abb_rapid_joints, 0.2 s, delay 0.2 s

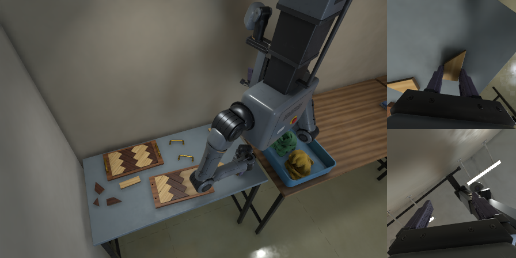R joints -35 7 0 138 -2 66 -1, 267 -229 557, 17 13 98, -8 99 -12, 94. L joints 3 23 -104 112 62 -87 125, 46 27 22, 0 0 -100, -100 9 0, 39. Torso joints 512. Camera -336 798 1305, 48 -46 -75, -66 -75 4
T_ROB_R: MoveAbsJ [-34.5,7.4,0.5,138.5,-2.1,66.0,-1.1], vmax, fine, tool0;
T_ROB_R: g_MoveTo 94.0;
T_ROB_L: MoveAbsJ [3.2,23.5,-103.9,112.4,62.1,-87.2,125.5], vmax, fine, tool0;
T_ROB_L: g_MoveTo 38.6;
Set_torso [511.6];

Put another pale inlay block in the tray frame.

T_ROB_L: MoveAbsJ [4.3,23.4,-105.2,112.8,62.4,-87.9,126.2], vmax, fine, tool0;
T_ROB_L: g_MoveTo 35.4;
